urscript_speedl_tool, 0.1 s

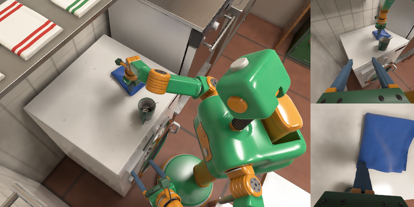R -45 953 595, -7 99 8, 70 -1 71, 0. L 22 782 172, -46 53 71, 84 0 54, 60. Camera 1837, 7 88 48, 100 -8 0

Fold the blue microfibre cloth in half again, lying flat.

speedl(in_tool([0.029, 0.081, -0.084, 0.05, 0.32, 0.00]), a=5) # right
rq_move(207) # right
speedl(in_tool([0.000, 0.000, 0.000, 0.00, 0.00, 0.00]), a=5) # left
rq_move(65) # left
